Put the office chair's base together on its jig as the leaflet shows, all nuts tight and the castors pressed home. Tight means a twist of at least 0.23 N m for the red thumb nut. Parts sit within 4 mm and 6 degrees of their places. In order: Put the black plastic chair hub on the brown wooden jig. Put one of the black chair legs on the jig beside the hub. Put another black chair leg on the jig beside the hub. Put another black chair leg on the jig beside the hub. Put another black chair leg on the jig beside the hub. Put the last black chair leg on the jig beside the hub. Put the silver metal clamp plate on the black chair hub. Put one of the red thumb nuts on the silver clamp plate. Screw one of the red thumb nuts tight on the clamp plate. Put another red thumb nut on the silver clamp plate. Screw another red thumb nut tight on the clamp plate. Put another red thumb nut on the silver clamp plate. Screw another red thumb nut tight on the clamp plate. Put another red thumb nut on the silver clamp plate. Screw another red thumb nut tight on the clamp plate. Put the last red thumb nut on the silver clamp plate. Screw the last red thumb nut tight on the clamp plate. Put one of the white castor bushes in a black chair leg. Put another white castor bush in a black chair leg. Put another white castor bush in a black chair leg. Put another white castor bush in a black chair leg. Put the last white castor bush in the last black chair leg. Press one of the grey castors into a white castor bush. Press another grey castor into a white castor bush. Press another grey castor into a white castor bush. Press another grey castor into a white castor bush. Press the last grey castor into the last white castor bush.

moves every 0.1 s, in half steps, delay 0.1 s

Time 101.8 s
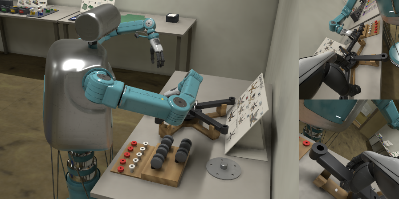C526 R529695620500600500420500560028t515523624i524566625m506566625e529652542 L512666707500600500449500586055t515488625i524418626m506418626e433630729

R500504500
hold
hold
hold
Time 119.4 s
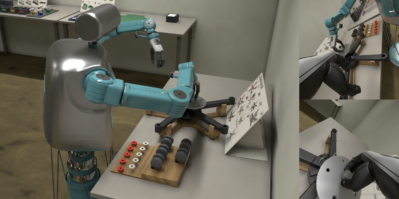C526 R556688643499600500558501581022t515528624i524564625m506565625e529647552 L512666707500600500449500586055t515488625i524418626m506418626e433630729

R487524547502498498500
R494520523
hold
R500498500500500500500
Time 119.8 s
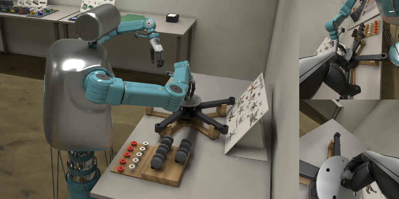C526 R553692654500600500557500582022t515528624i524564625m506565625e526647562 L512666707500600500449500586055t515488625i524418626m506418626e433630729

hold
hold
hold
R500498498t503525492i497487496
hold
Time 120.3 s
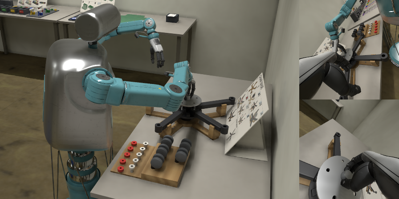C526 R553692654500600500557500582022t515528624i524564625m506565625e526647562 L512666707500600500449500586055t515488625i524418626m506418626e433630729

hold
hold
R502504500
R504508497500498498500
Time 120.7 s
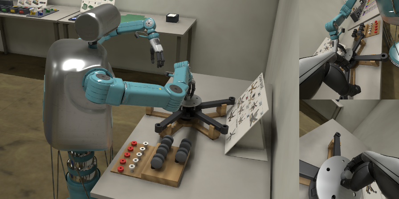C526 R553692654500600500557500582022t516528624i523565625m506565625e526648562 L512666707500600500449500586055t515488625i524418626m506418626e433630729

R502508498
R502502498502498500500
R500502500
R500502500
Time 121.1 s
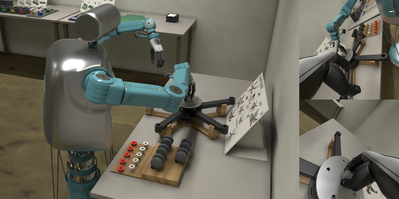C526 R554694654501600500557499582022t516528624i523565625m506565625e526648562 L512666707500600500449500586055t515488625i524418626m506418626e433630729

R500506500
R502506500
hold
hold
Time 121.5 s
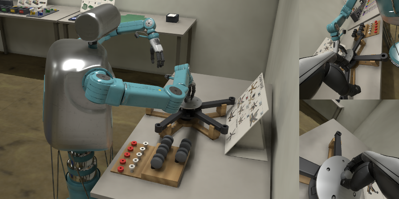C526 R554695654500600501556499583022t516528624i523565625m506565625e526649561 L512666707500600500449500586055t515488625i524418626m506418626e433630729

hold
R500504500
R500510500
R498514500
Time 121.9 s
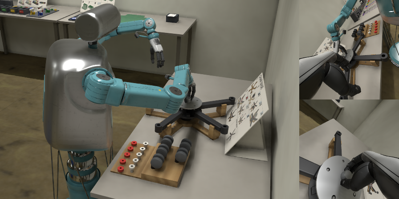C526 R554695654500600501556499583022t516528624i523564625m506564625e525650561 L512666707500600500449500586055t515488625i524418626m506418626e433630729

R498514500
R500516500t501525491
R500514500t501519494i499490497m500490496
R500508500t500507498i500497499m500497499
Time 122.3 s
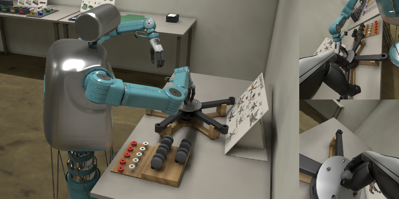C526 R554699654500600501556499583022t516528624i523564625m506564625e525651562 L512666707500600500449500586055t515488625i524418626m506418626e433630729

Rt500499500i500501500m500501500
Rt500499500m500501500
Rt500499500i499502500m500502500
Rt500498500i499502500m500502500
Rt500495500i500506500m500506500
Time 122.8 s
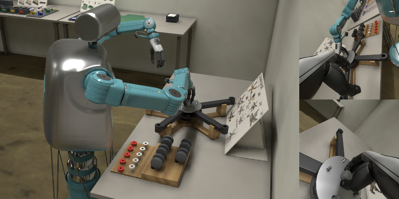C526 R554700654500600501556499583027t515525625i523567625m506567626e525652562 L512666707500600500449500586055t515488625i524418626m506418626e433630729

Rt500490500i500510500m500510500
Rt500492500
Ri500505500
Rt500499500
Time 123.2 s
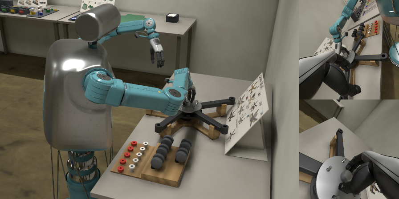C526 R554700654500600501556499583044t515517625i523576625m506576626e525652562 L512666707500600500449500586055t515488625i524418626m506418626e433630729

hold
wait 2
R501476494 L499510476500496500500t500499500i500501500m500501500
R501450484 L501522451500494500500t500496500i500503500m500503500
R503442453500494500500e523472449 L501536433500490500500t500494499i500502499m500502499
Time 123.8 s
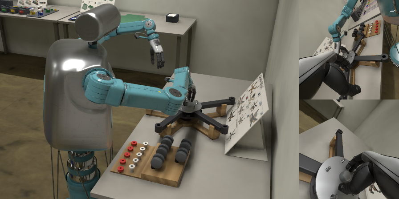C526 R554697653500600501556499583046t515516625i523577625m506577626e525651561 L512668703500600500447500585054t515488625i524419626m506419626e432630729

R505452420498490500500e527476417 L501546422500488500500t500488499i500504500m500505499
R508458395498486500500e522484394 L501556412500484500500t500497500i500504500
R506462381498482500500e514488383 L503564408498480500500t500495500i500504500m500504500
R506462373500480502500e505486375 L505568407498478500500t500501500i500502500m500501500
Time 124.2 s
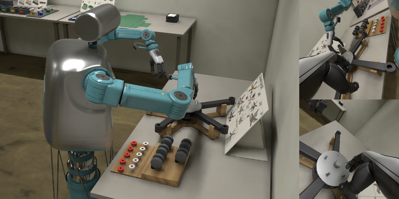C526 R555686635501600501550499587046t515516625i523577625m506577626e530647546 L512678687500600501439499579041t515480624i524424625m506424625e432632729

R505464369498478502500e492484375 L503568408500478500500t500497500i500502500m500501500
R505464369498476502500e483482381 L501560412500482498500t501488498i499507499m500506499
R503466369498476500500e474480387 L501550418498484498500t500499500i500501500m500501500
R503466369498476500500 L502538424498486500500t499504500m500500501
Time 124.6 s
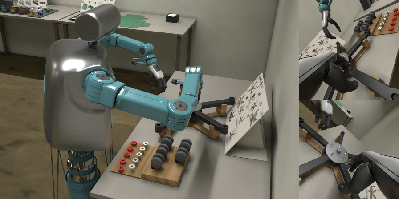C526 R556679608501600501535499594046t515516625i523577625m506577626e529644520 L513692668500600500428500570030t516473624i523429625m506428624e438637728

R505466369498476502500 L503524432500490500500
R507470366498476502500 L502512459500494498500
R509474366498478502500 L501504485
R509478368498478502500
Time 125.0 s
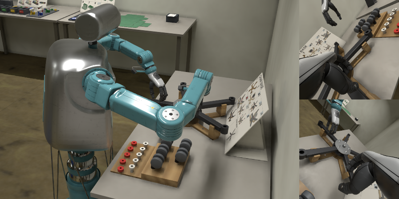C526 R557672580501600500519500598046t515516625i523577625m506577626e520640498 L513696656500600500424500565038t515479624i524426625m506426626e446641725

R510482372498478500500
R509486376500480500500
R506486385500484502500
R505486397498488502500e467480466
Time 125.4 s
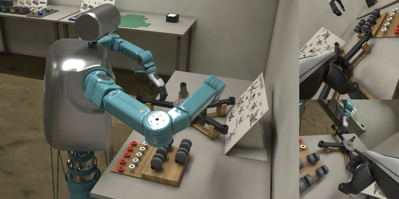C526 R559668554501600501505499600046t515516625i523577625m506577626e510637485 L513696656500600500424500565038t515479624i524426625m506426626e446642725

R504490416498490500500
R503494451
hold
hold
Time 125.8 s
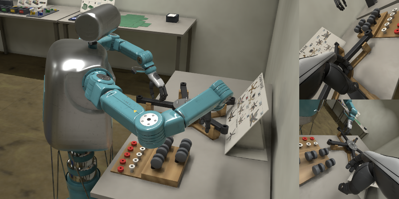C526 R559666540500600500499500600046t515516625i523577625m506577626e504634479 L513696656500600500424500565038t515479624i524426625m506426626e446642725

hold
R498496498 L500496498
R496484499e498498502 L498484498e497498496
R496468499e499492506 L498470498e493492493
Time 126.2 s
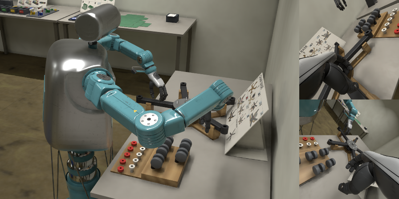C526 R559666539500600500499500600046t515516625i523577625m506577626e504634479 L513696656500600500424500565038t515479624i524426625m506426626e446642725

R498456500e500486510 L498456498e490484492
R498450500e503480514 L500450500e492480491
R500456500500500500500e502476512 L500454500e492476491
R500460500e500474510 L500460500e492474491
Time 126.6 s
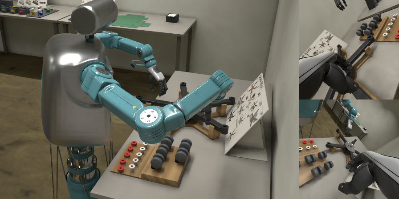C526 R558657539500600500499500600046t515516625i523577625m506577626e505631481 L513687656500600500424500565038t515479624i524426625m506426626e444639724

R500462500e500472510 L500462500e494472491
R500460500e500470510 L500460500e494470491
R500458500e500468510 L500458500e494468491
R502456500e500468512 L500458500e494468491
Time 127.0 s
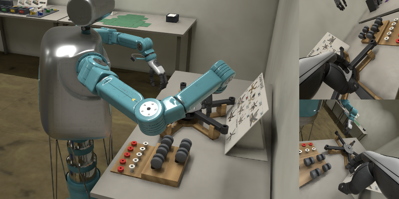C526 R558647539500600500499500600046t515516625i523577625m506577626e505625483 L513677656500600500424500565038t515479624i524426625m506426626e443633722

R500458500e500468512 L500458500e494470491
R500460500e500470512 L500458500e494472491
R500460502e503472514 L500460500e496474491
R502468500e501476514 L502466500e496478491
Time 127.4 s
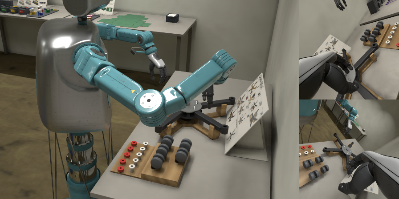C526 R558638539500600500499500600046t515516625i523577625m506577626e505619486 L513668656500600500424500565038t515479624i524426625m506426626e441626720

R502480502e500482512 L502480500e496486489
Re500494508 Le497498493
R500500500
hold
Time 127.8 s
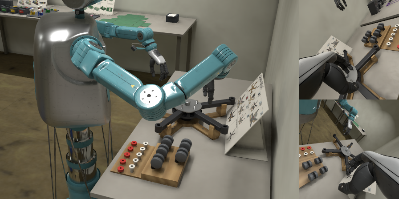C526 R559635540500600500499500600046t515516625i523577625m506577626e504615488 L513665656500600500424500565038t515479624i524426625m506426626e440623718

L500498500
hold
B500501498
B500502492
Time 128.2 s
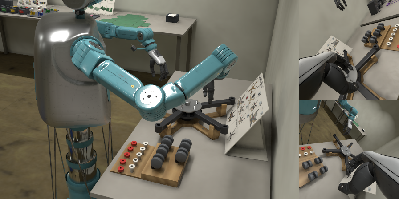C526 R559635539501600500499500600046t515516625i523577625m506577626e504616488 L513665656500600500424500565038t515479624i524426625m506426626e440623718

B500504483
B499506472
B499509462
B499511453
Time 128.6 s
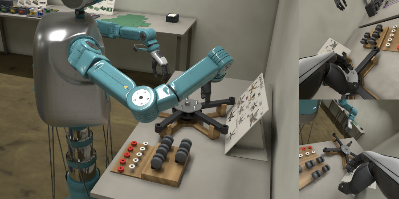C526 R554635533501600500506500600046t515516625i523577625m506577626e499616485 L517665652500600500428500570038t515479624i524426625m506426626e446623719

B499513445
B499514438
R500500500 B499515432
B499517427
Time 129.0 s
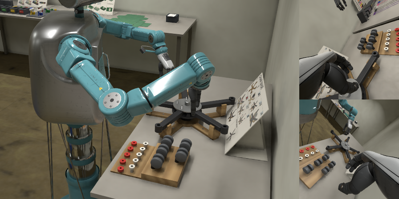C526 R540635516501600500523500597046t515516625i523577625m506577626e479616479 L524665640500600500441500581038t515479624i524426625m506426626e465623718

B499518423
B499518422
B499518422
R500500500500500502500 B500518422
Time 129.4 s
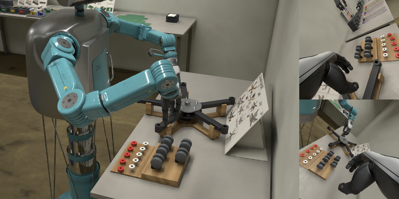C526 R517635498501600500545500589046t515516625i523577625m506577626e449616477 L531665622500600500462500593038t515479624i524426625m506426626e491623712

R500500500 B500517424
B499516428
B499515434
B499514440
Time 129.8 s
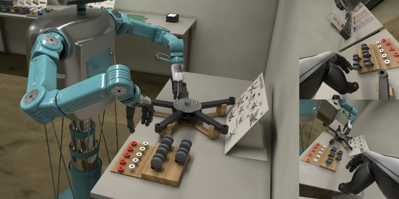C526 R492635485500600500564500577046t515516625i523577625m506577626e420616481 L533665604500600500484500599038t515479624i524426625m506426626e515623700

B499512447
B499510455
B499508464
B499506474
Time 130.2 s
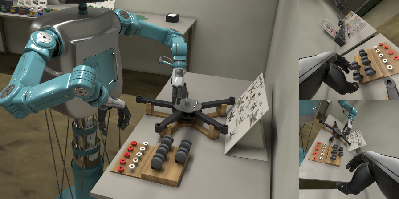C526 R473635481500600500575500566046t515516625i523577625m506577626e400616488 L532665591500600500500500600038t515479624i524426625m506426626e530623688

B500504484
hold
hold
hold
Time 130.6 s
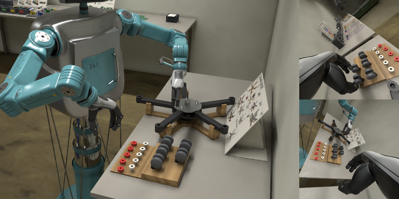C526 R468635480500600500578500563046t515516625i523577625m506577626e394616491 L532665588500600500504500600038t515479624i524426625m506426626e535623684

hold
hold
L497502496
L481512483500496500500
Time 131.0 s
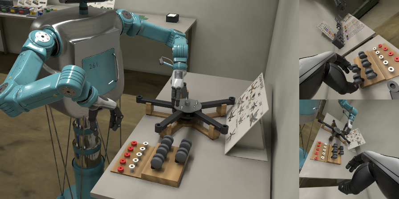C526 R468635480500600500578500563046t515516625i523577625m506577626e394616491 L532665588500600500504500600038t515479624i524426625m506426626e535623684

L459524469500492500500
L441534456500490500500
L431540446500486500500
L422548435500482500500
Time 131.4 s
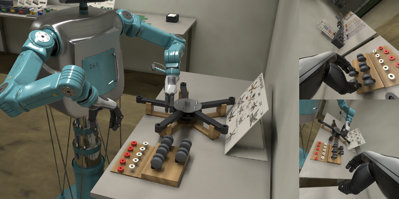C526 R468635480500600500578500563046t515516625i523577625m506577626e394616491 L522671581500600500498500600038t515479624i524426625m506426626e534629678

L417554428500478500500
L412556425500476500500
L411556428500476498500
L413558429500476498500
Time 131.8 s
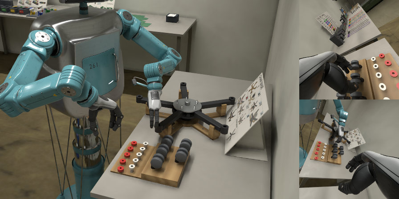C526 R468635480500600500578500563046t515516625i523577625m506577626e394616491 L505682566499600500482500598038t515479624i524426625m506426626e528643660

L415560429500474500500
L417562428498476500500e423544419
L422564432498478498500
L429562438500482498500
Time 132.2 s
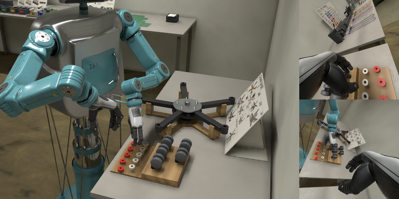C526 R468635480500600500578500563046t515516625i523577625m506577626e394616491 L487695551499600500464500593038t515479624i524426625m506426626e513654641

L437558449500486500500
L454558464500490500500
L472556479500494500500e469504477
L488536492e491498487
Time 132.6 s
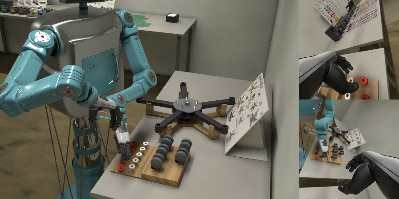C526 R468635480500600500578500563046t515516625i523577625m506577626e394616491 L475707541500600501455499589038t515479624i524426625m506426626e497659630

L498512498e502496498
Le502498502
hold
hold
hold
